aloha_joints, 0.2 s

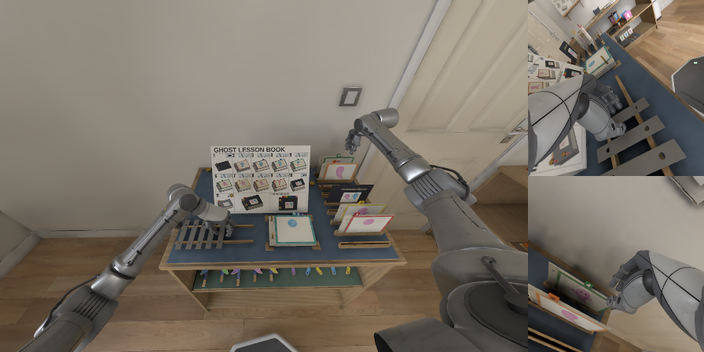R joints 48 54 -24 59 52 -63 13, 781 -595 977, 0 0 -100, 98 -18 0, 19, tips 16 33 134, 24 68 136, 7 68 135, -11 69 131. L joints 31 26 -33 103 70 -86 -48, 545 69 822, 0 0 -100, 18 98 0, 29, tips 15 -28 134, 25 -73 135, 7 -73 135, -11 -44 71. Torso joints 759. Base. Head -12 41. Camera 139 -19 1465, 73 -15 -67, -20 -98 0
[0.543, 0.448, -0.584, 1.801, 1.218, -1.502, -0.835, 0.28, 0.015, -0.028, 0.134, 0.025, -0.073, 0.135, 0.007, -0.073, 0.135, -0.011, -0.044, 0.071, 0.837, 0.944, -0.421, 1.021, 0.916, -1.095, 0.219, 0.18, 0.016, 0.033, 0.134, 0.024, 0.068, 0.136, 0.007, 0.068, 0.135, -0.011, 0.069, 0.131, 0.759, 0.000, 0.000, 0.000, -0.205, 0.724]

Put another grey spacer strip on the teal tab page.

[0.543, 0.448, -0.584, 1.802, 1.218, -1.502, -0.835, 0.23, 0.016, -0.032, 0.134, 0.025, -0.070, 0.135, 0.007, -0.070, 0.135, -0.011, -0.044, 0.071, 0.837, 0.944, -0.421, 1.022, 0.916, -1.095, 0.219, 0.18, 0.016, 0.033, 0.135, 0.024, 0.068, 0.136, 0.007, 0.068, 0.135, -0.011, 0.069, 0.131, 0.759, 0.000, 0.000, 0.000, -0.205, 0.724]
